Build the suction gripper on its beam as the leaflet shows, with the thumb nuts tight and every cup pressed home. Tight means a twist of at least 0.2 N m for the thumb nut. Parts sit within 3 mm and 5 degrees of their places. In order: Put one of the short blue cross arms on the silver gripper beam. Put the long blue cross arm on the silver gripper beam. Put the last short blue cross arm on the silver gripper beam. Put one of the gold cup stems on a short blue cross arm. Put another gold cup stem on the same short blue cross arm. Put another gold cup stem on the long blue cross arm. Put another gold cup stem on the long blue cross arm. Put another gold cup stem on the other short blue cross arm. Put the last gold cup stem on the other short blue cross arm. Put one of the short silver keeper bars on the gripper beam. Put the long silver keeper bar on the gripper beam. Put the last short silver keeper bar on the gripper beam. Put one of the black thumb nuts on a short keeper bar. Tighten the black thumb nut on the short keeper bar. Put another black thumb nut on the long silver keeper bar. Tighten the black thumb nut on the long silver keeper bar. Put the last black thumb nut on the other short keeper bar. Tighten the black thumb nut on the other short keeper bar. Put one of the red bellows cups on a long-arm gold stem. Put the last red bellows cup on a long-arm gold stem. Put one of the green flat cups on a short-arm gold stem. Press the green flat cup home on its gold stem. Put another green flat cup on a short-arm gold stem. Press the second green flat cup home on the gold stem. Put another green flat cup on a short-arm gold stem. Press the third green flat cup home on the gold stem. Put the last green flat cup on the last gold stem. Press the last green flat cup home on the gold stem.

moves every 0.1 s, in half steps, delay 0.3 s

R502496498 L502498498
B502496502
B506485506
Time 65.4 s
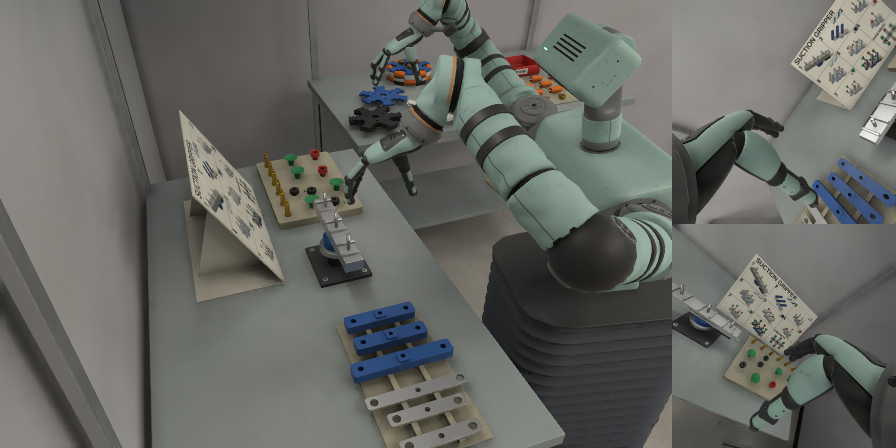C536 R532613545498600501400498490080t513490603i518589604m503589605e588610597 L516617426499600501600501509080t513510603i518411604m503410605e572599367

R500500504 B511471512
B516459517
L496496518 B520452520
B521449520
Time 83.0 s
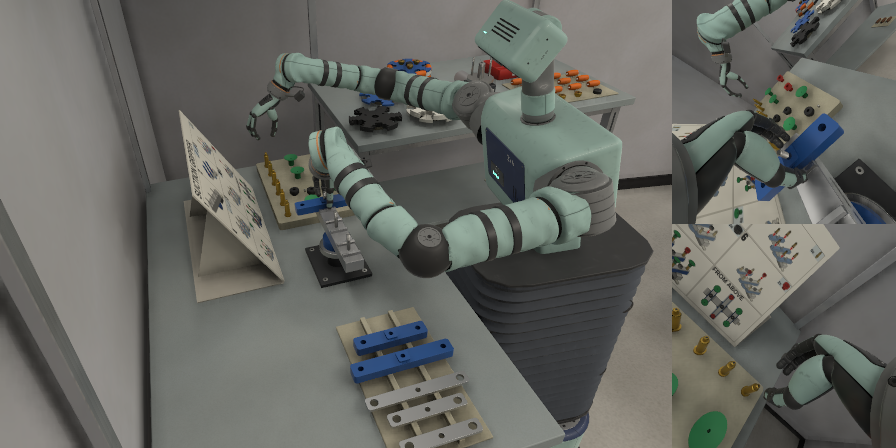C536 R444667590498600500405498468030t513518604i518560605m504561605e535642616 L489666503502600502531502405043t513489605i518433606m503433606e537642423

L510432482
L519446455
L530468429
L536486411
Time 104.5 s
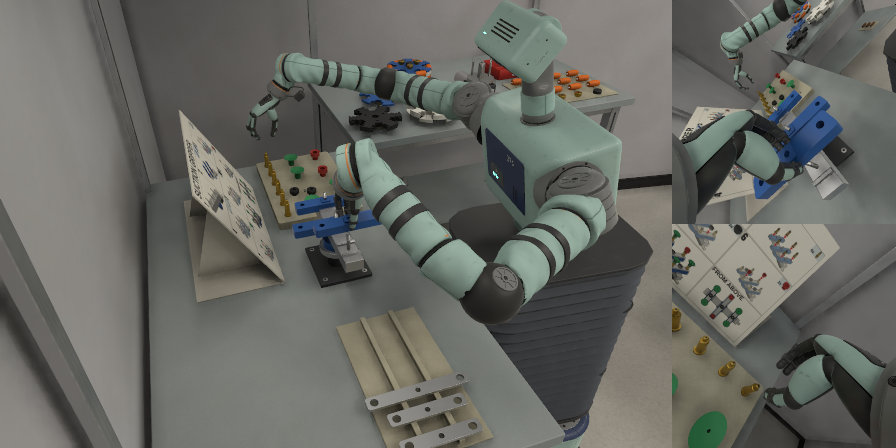C536 R444667590498600500405498468030t513518604i518560605m504561605e535642616 L502654462500600501532501405024t513480604i518443605m503443605e556638391

L502496498
hold
hold
hold
hold
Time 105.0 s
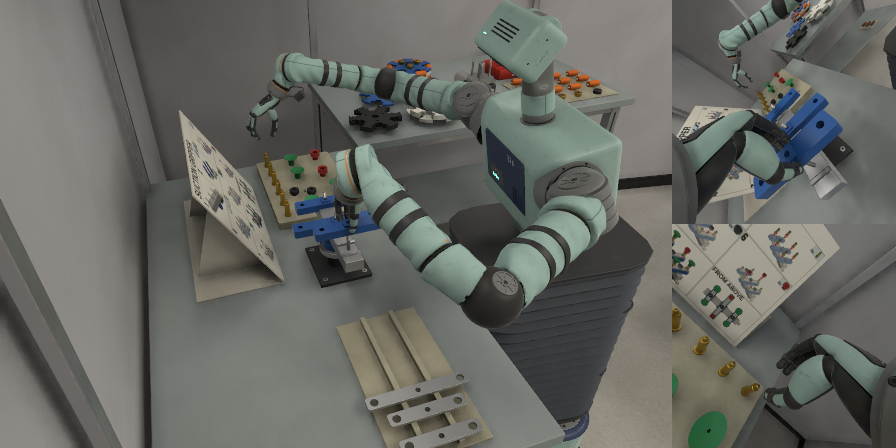C536 R444667590498600500405498468030t513518604i518560605m504561605e535642616 L502656462500600502532502405024t513480604i518443605m503443605e556639391

L502498500
L504500500
L504502500
L502502500
L502504500
L504506500
L504506500
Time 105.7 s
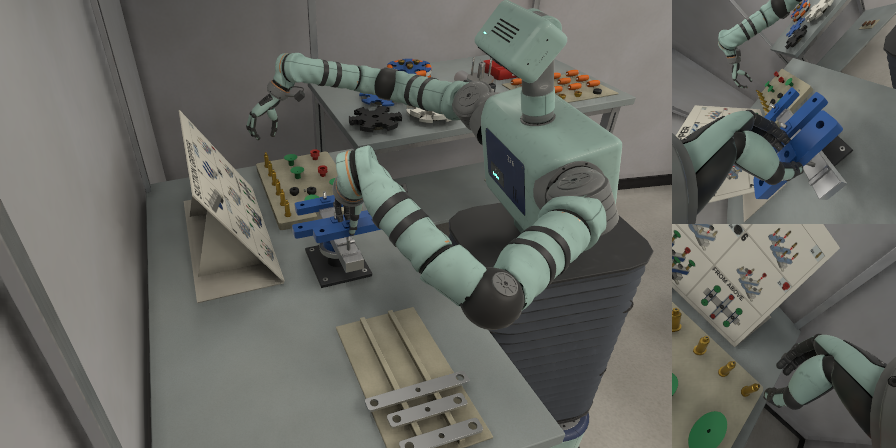C536 R444667590498600500405498468030t513518604i518560605m504561605e535642616 L502657462500600502532502405024t513480604i518443605m503443605e556640391

L504506498
L504504498
L504504498
hold
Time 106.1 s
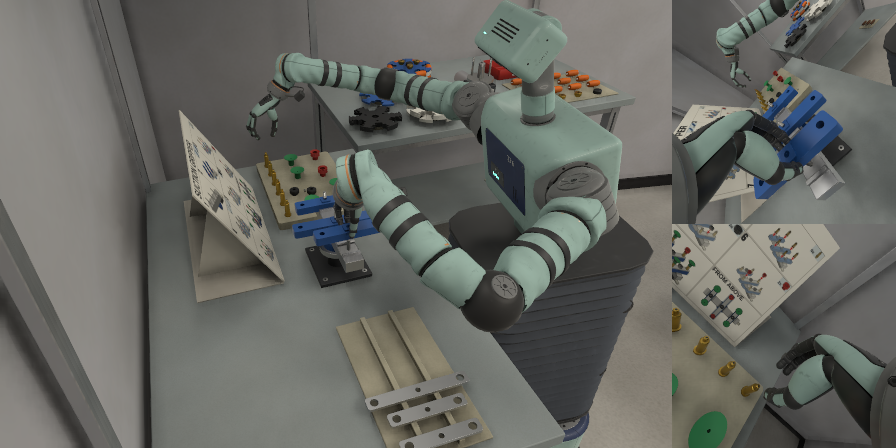C536 R444667590498600500405498468030t513518604i518560605m504561605e535642616 L502659462500600502532502405024t513480604i518443605m503443605e556642391

hold
hold
hold
hold
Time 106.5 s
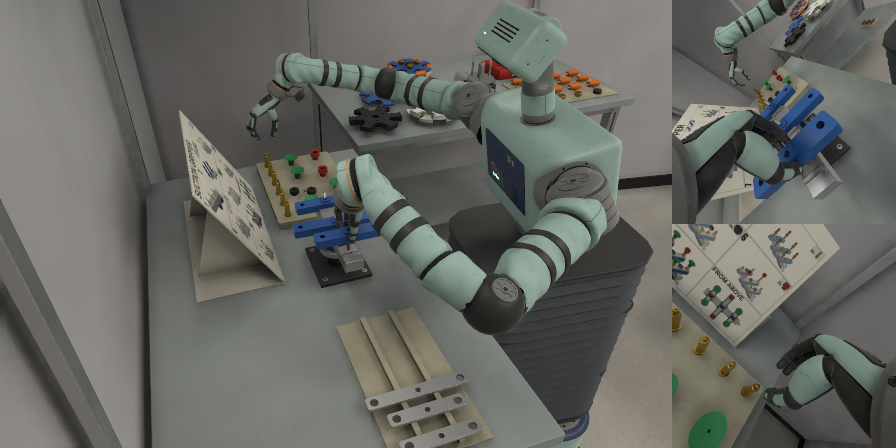C536 R444667590498600500405498468030t513518604i518560605m504561605e535642616 L502661462500600502532502405024t513480604i518443605m503443605e557642391

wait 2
L504500500
L504506500
L504512500502500500500
L502516498
L502516498
L502514500
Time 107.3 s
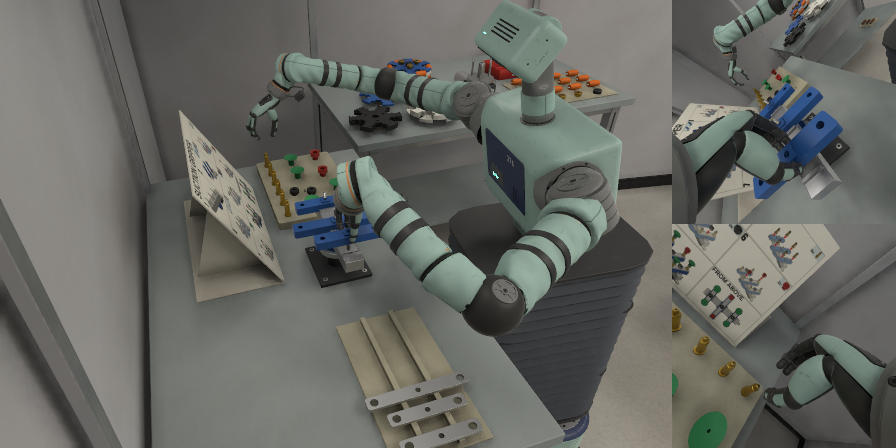C536 R444667590498600500405498468030t513518604i518560605m504561605e536642616 L502662462500600502532502405024t513480604i518443605m503443605e557643390

L502512500
L502510498
hold
Lt504473491
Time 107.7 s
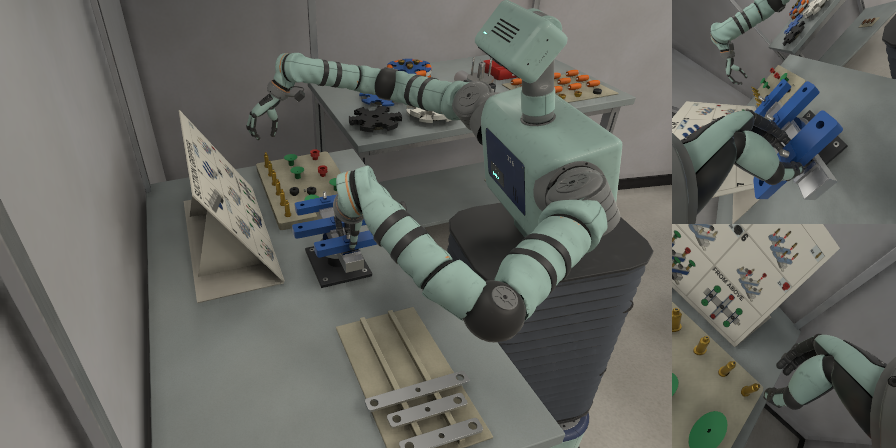C536 R444667590498600500405498468030t513518604i518560605m504561605e535642616 L502666462500600503532502405024t513480604i518443605m503443605e558646390

hold
hold
L502498500t502486496i499510497m500505498
Lt499500500i500501500m500501500
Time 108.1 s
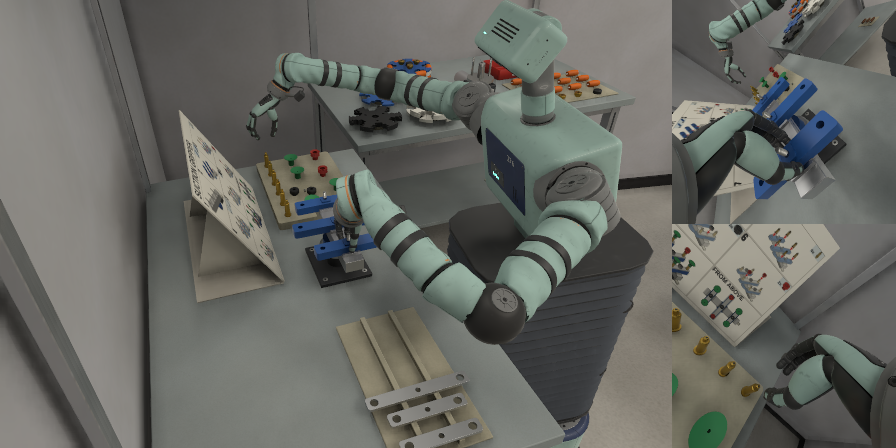C536 R444667590498600500405498468030t513518604i518560605m504561605e535642616 L502668462500600503532502405024t513480604i518443605m503443605e558647390

Lt499501500i500499500m500499500
Lt500501500i500498500m500498500
Lt500501500i500498500m500497500
L504496498t500502500i500497500m500497500
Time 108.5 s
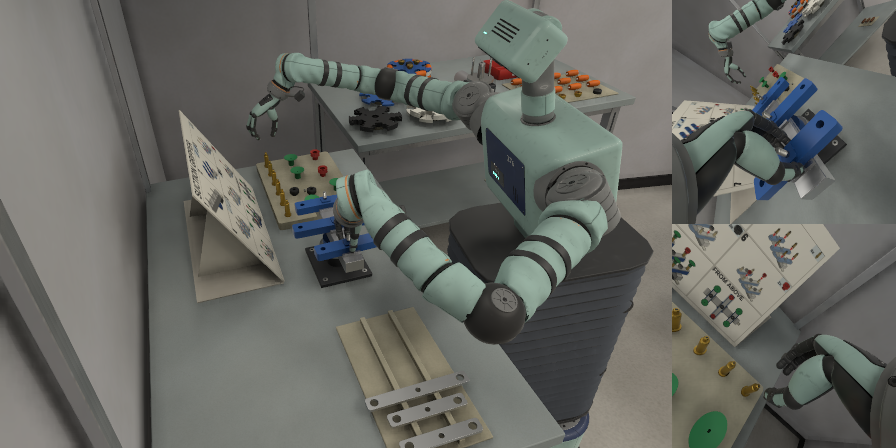C536 R444667590498600500405498468030t513518604i518560605m504561605e535642616 L502668462500600503532502405027t513482605i517442606m503442605e558647390

Lt500508500i500493500m500492500
Lt500507500i500493500
Lt500504500
hold
hold
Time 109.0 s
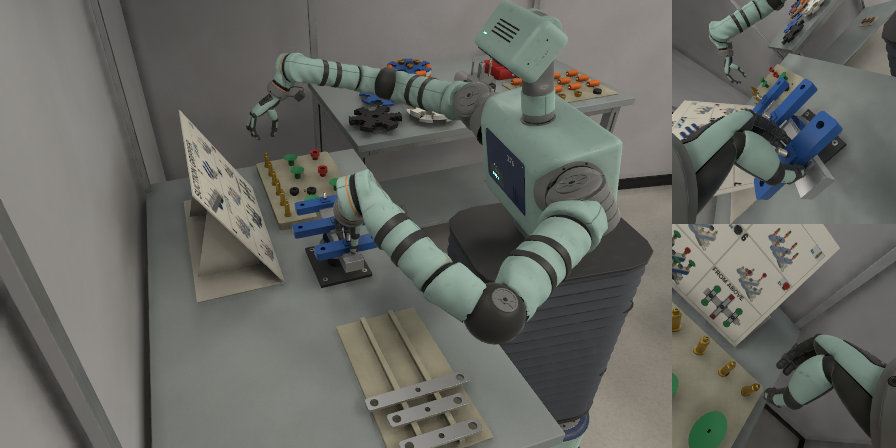C536 R444667590498600500405498468030t513518604i518560605m504561605e535642616 L502668462500600503532502405038t513487605i517436606m503436605e558647390

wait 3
L502490500
R504498500 L502480498
R504502498 L502464498
R502504498 L504450500
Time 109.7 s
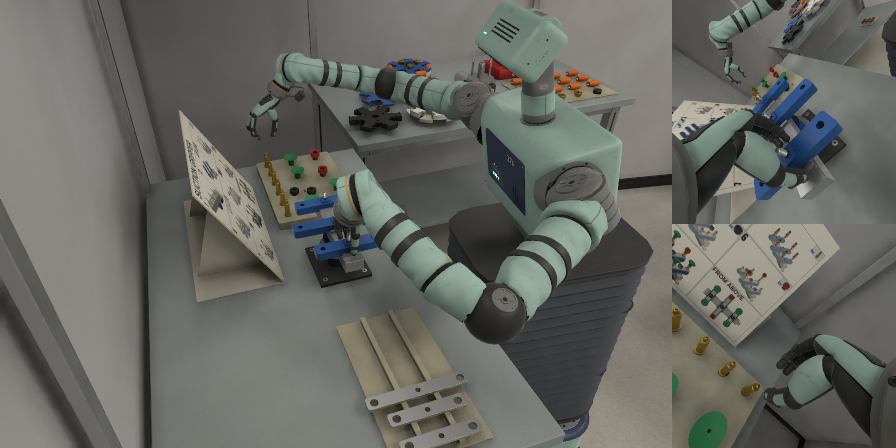C536 R444667590498600500405498468030t513518604i518560605m504561605e535642616 L502668462500600503532502405043t513489605i517433606m503433605e558647390

R502506498 L506436494
R504510498 L507430480
R504512498 L519448451
R502512498 L528474425
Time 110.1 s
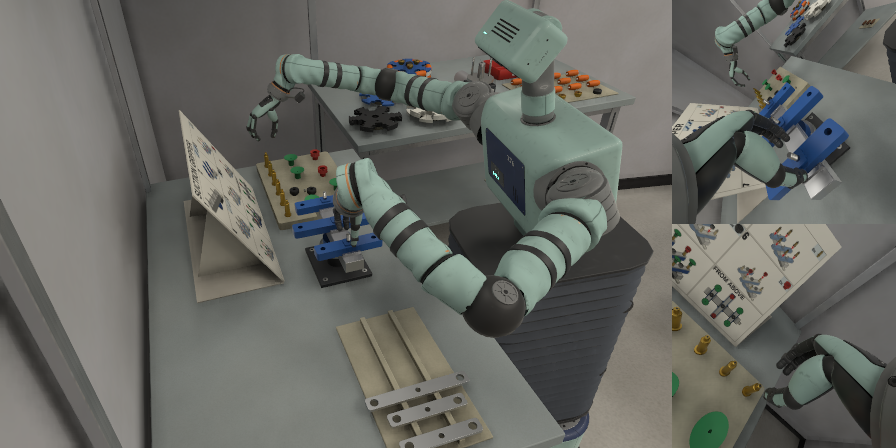C536 R444668590498600500405498468030t513518604i518560605m504561605e536642616 L502661462500600502532502405043t513489605i517433606m503433605e557642390

R502512498 L536496411500500498500e557506458
R502512498 L540506407
R502512498 L538508405
R502512498 L535510403
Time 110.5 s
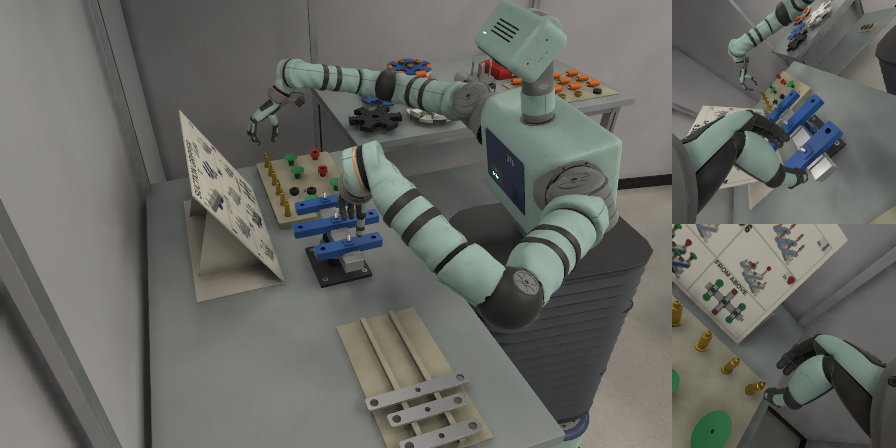C536 R444672590498600500405498468030t513518604i518560605m504561605e536644616 L506650450500600503532503405043t513489605i517433606m503432605e566637383

R502510500 L537510401
R504510500 L541510403
R504508500 L541508403498502500500
R504506502 L541508403
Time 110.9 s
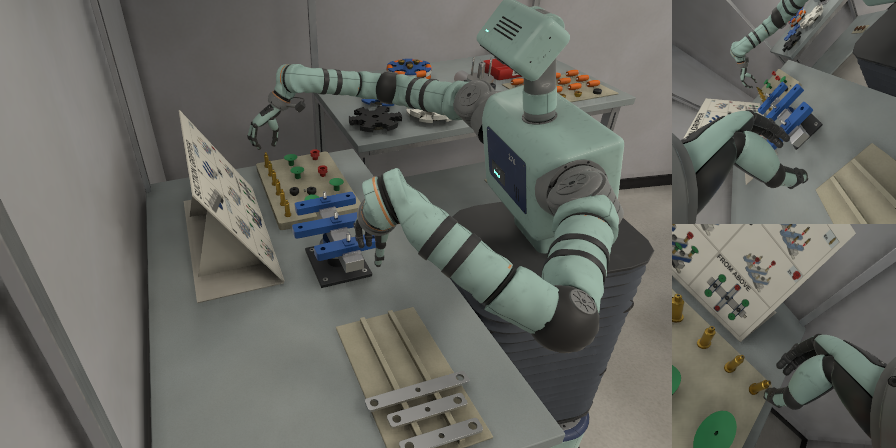C536 R444675590498600500405498468030t513518604i518560605m504561605e536646616 L514652429500600503532503405043t513489605i517433606m503432605e583636374

R502508502 L542508405
R502508502 L542508405
R502508500 L540508405e542496495
R502508500 L538506407498502498500e508562496
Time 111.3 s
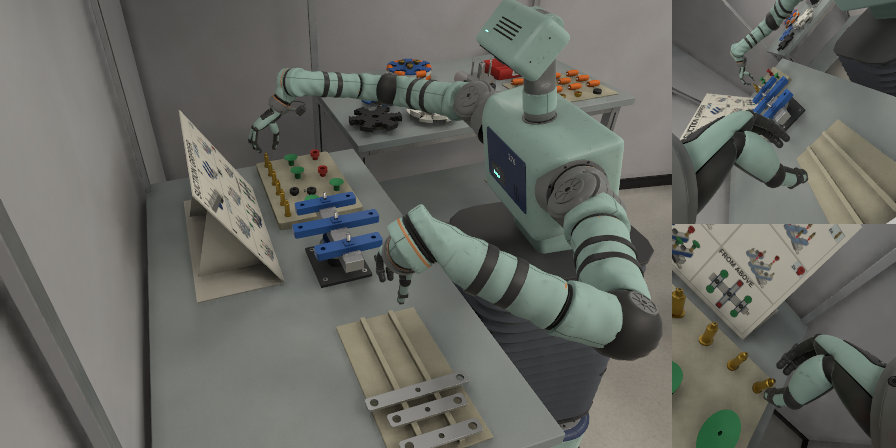C536 R444678590498600500405498468030t513518604i518560605m504561605e537647616 L523654408500600503531503405043t513489605i517433606m503432605e598632370

R502508498 L532510419496500498500e492586498
R502504498 L519512451
R504504500 L510506486
hold
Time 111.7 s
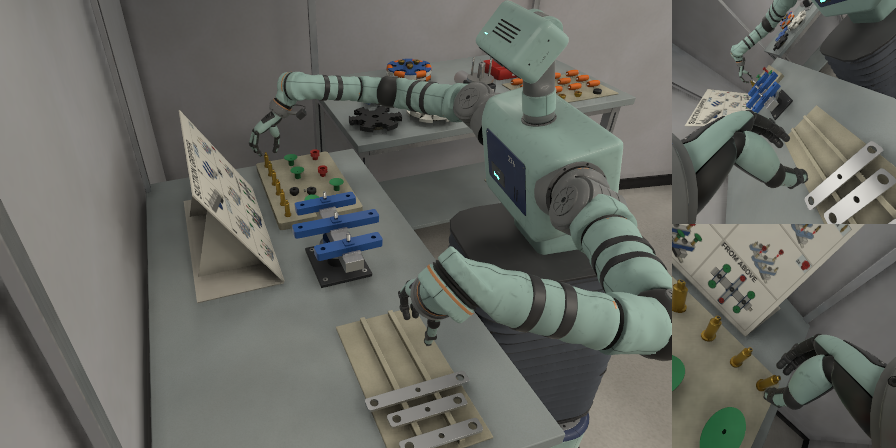C536 R444680590498600500405498468030t513518604i518560605m504561605e537648616 L530656390500600503530503405043t513489605i517433606m503432605e604636369

hold
L502498502500500500500
hold
hold
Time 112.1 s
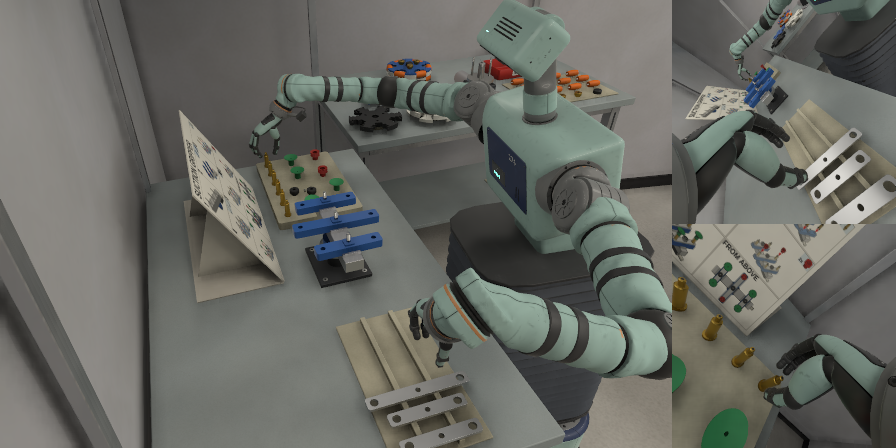C536 R444681590498600501405498468030t513518604i518560605m504561605e537648616 L532657384500600501531501405043t513489605i517433606m503432605e604641369

R502502502
R500510502
R498514500
R498512500
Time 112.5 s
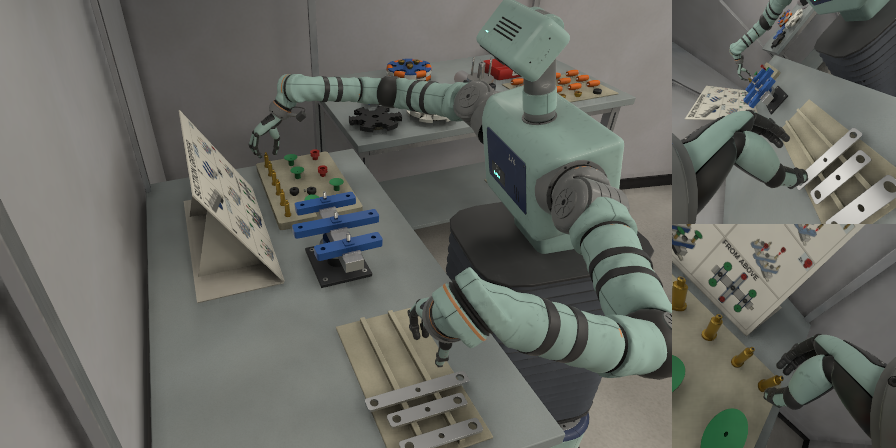C536 R444682590498600501405498468030t513518604i518560605m504561605e537648616 L532657384500600501531501405043t513489605i517433606m503432605e604641369

hold
hold
R504496500
hold
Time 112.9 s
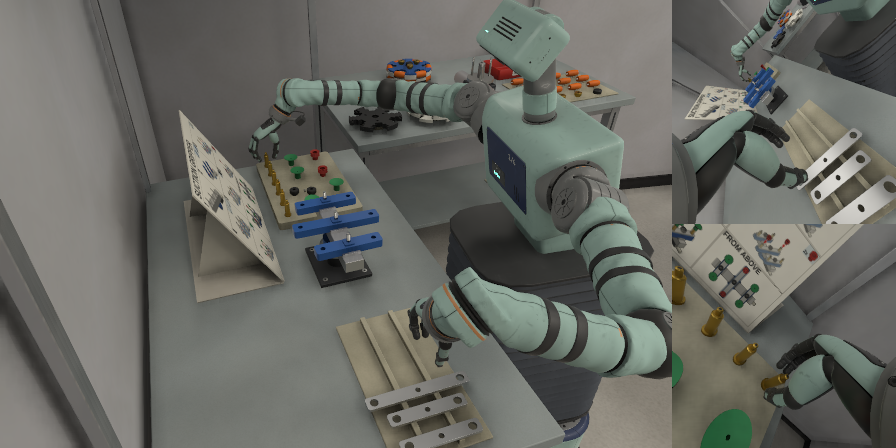C536 R443685590498600500405498468030t513518604i518560605m504561605e537650615 L532657384500600501531501405043t513489605i517433606m503432605e604641369

Rt500503500i500498500m500497500
Rt500505500i500496500m500495500
Rt500505500m500495500
Rt500505500i500496500m500495500
Rt500504500i500496500m500495500
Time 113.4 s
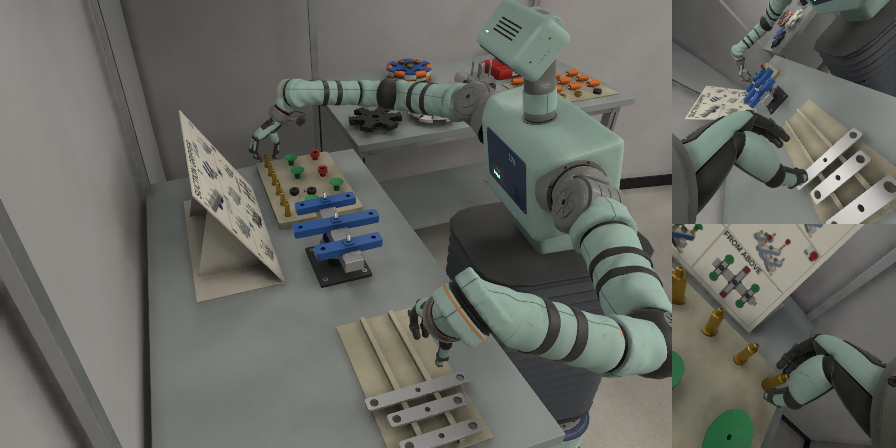C536 R443685590498600501405498468027t513519604i518559605m504559605e537650615 L532657384500600501531501405043t513489605i517433606m503432605e604641369

Rt500504500i500496500m500495500
Rt500504500i500496500m500495500
Rt500504500i500496500m500495500
Rt500504500i500496500m500495500
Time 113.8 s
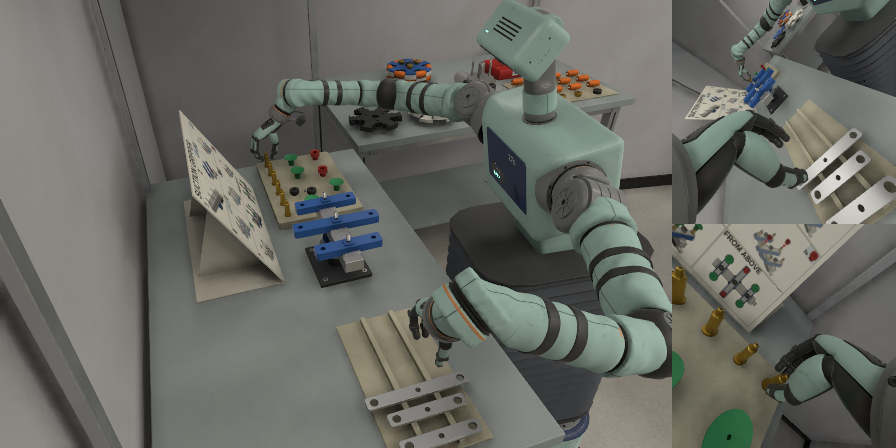C536 R443685590498600501405498468016t513525604i518554605m504553605e537650615 L532657384500600501531501405043t513489605i517433606m503432605e604641369

Ri500496500m500499500
Rt500499500i500495500
Ri500495500m500500499
Rt500503499i500499500m500498499
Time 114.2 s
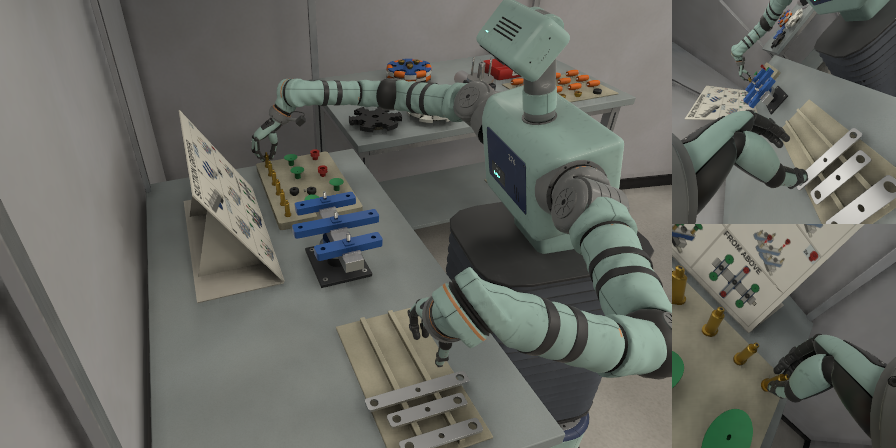C536 R443685590498600501405498468008t513528605i518549605m503549606e537650615 L532657384500600501531501405043t513489605i517433606m503432605e604641369

Rt500509498i500498499m500497499
Rt501513497i500497498m500496499
Rt501511497i499496498
R502492500i499495498m500494498
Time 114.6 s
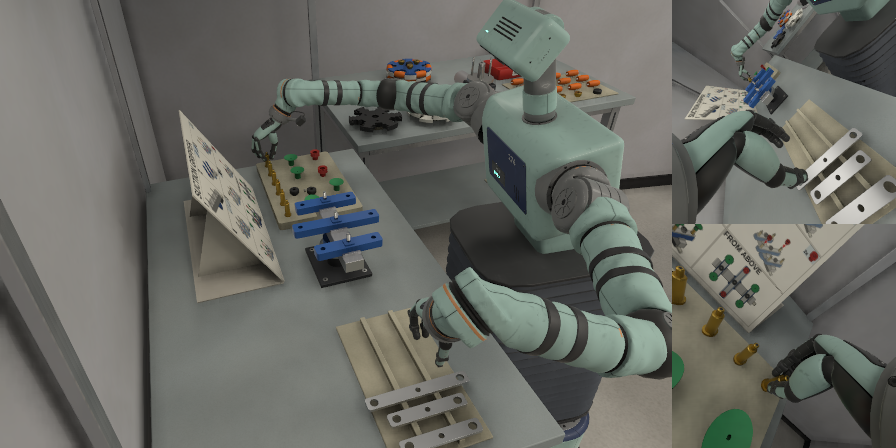C536 R443685590498600501405498468007t513528605i518546606m503549605e537650615 L532657384500600501531501405043t513489605i517433606m503432605e604641369

R502484500t500509497m501493497
R502480500
R502478500
R504474502
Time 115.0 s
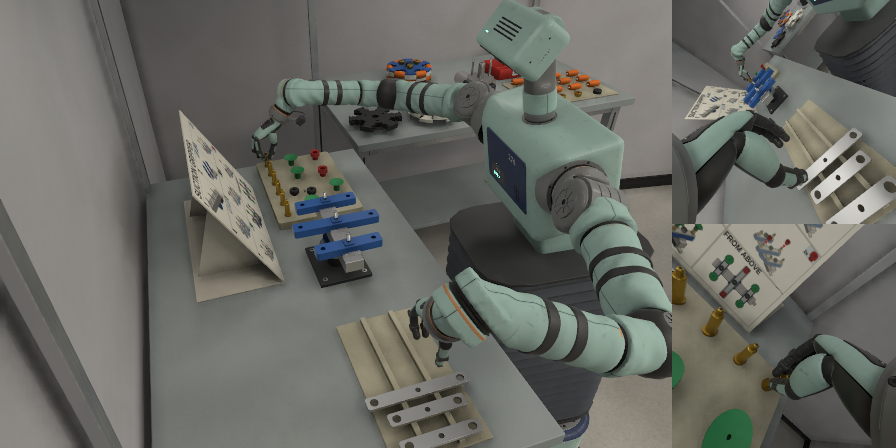C536 R443685590498600501405498468003t514531604i517546605m503549606e537650615 L532657384500600501531501405043t513489605i517433606m503432605e604641369

R504472502t499510497m500493497
R502462500t499510496
R500450500
R502434500t499511496i500495498
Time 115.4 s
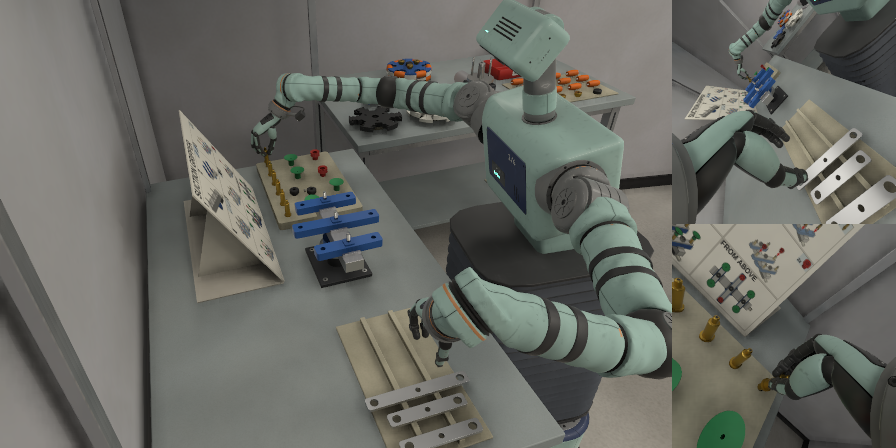C536 R443680590498600501405498468003t514531604i517545605m504549606e536648615 L532657384500600501531501405043t513489605i517433606m503432605e604641369

R504420498m501492496
R504414494
R508414486
R513420468
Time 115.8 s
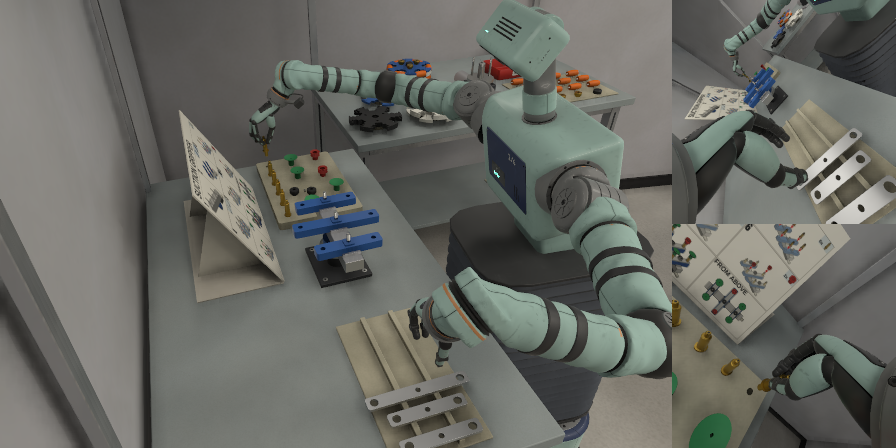C536 R443670590498600501405498468003t514532604i517545605m503549606e535643615 L532657384500600501531501405043t513489605i517433606m503432605e604641369

R521432447
R530454427t499512495
R536472413
R538486409
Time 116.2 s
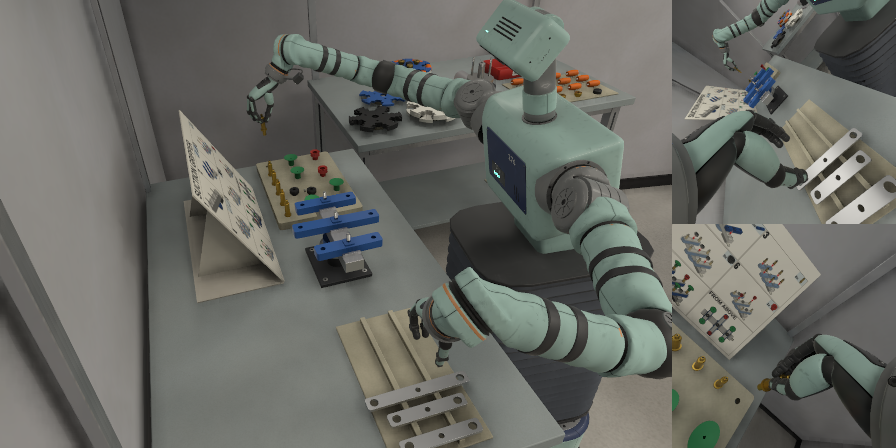C536 R445650584498600501405498468002t513531604i518544604m503549606e532634612 L532657384500600501531501405043t513489605i517433606m503432605e604641369

R536492407
R534496407
R534498407500500498500
R536496409
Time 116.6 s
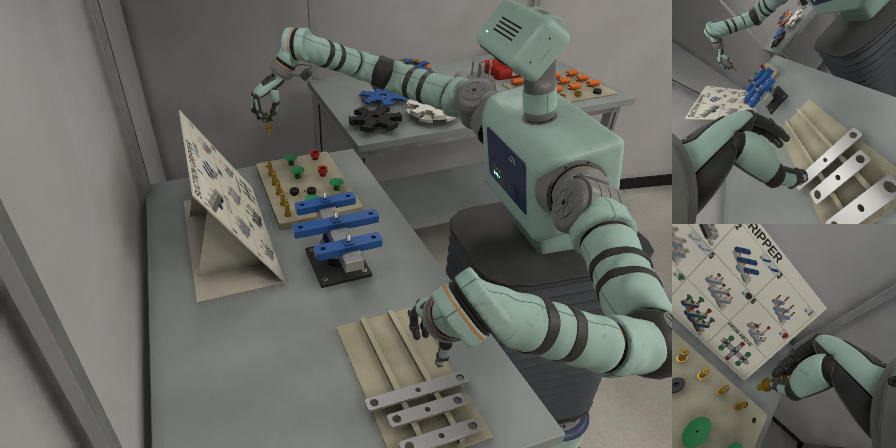C536 R451645568497600501405498468002t513532604i518544604m503549606e531632611 L532657384500600501531501405043t513489605i517433606m503432605e604641369

R536494407
R536494405
R534494405t499511497m500490496
R534492407e468496441
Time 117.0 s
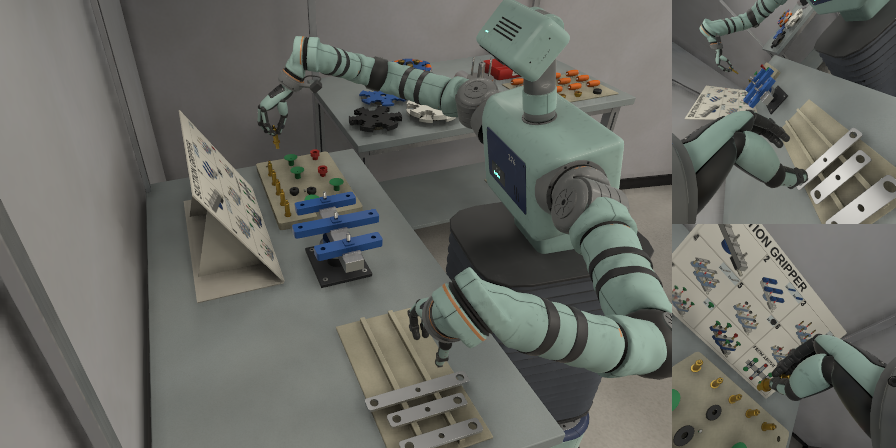C536 R458645547498600502405499468002t513532604i518544604m503549606e526631604 L532657384500600501531501405043t513489605i517433606m503432605e604641369

R536492411e470494439
R538492409e474490437
R538492407
R538492407
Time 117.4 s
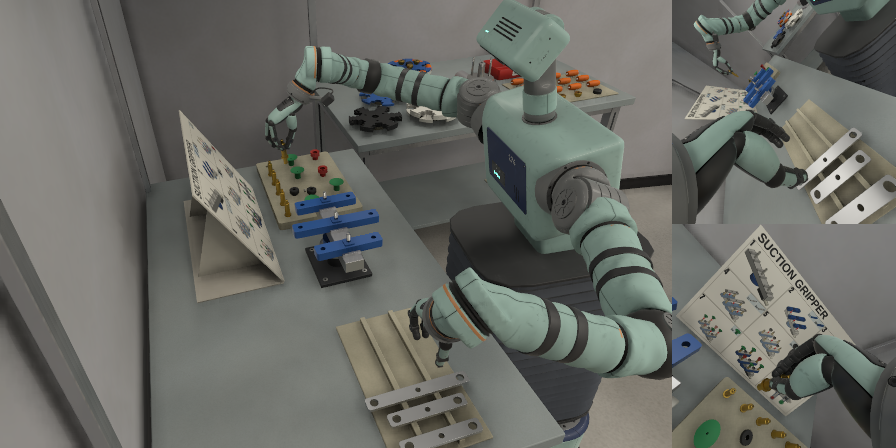C536 R467645523498600502405499468001t513532604i518543604m502549606e518628590 L532658384500600501531501405043t513489605i517433606m503432605e604641369

R536494407t498510496i500498500m502490495
R534494409
R532496411
R534496411
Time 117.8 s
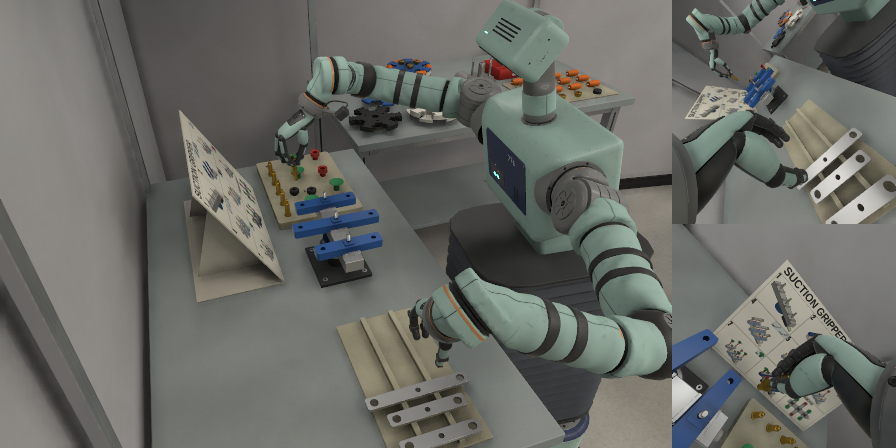C536 R474644502498600502405499468001t513533604i518543604m502549606e513623574 L532657384500600501531501405043t513489605i517433606m503432605e604641369

R534498409498500500500
R534496409e508498410
R532496411
R530502423498498500500
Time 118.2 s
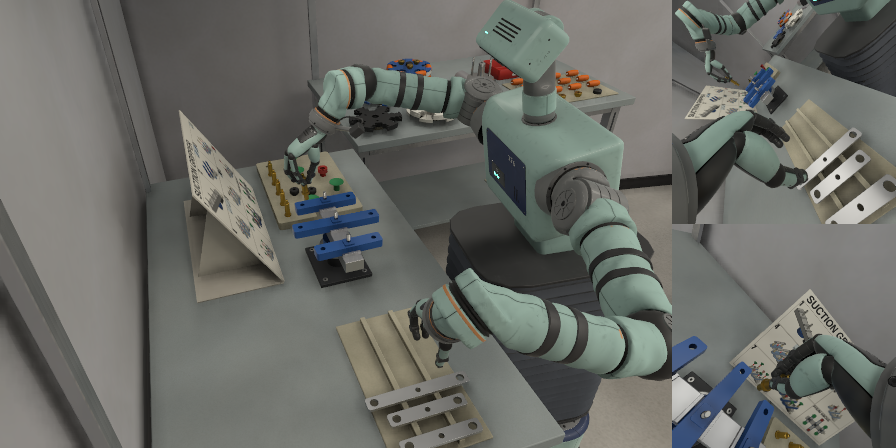C536 R480644484498600502405499468001t513532604i518542604m503549606e513620560 L532658384500600501531501405043t513489605i517433606m503432605e604641369

R524510439
R515518464498500500500
R508524486
R504526498
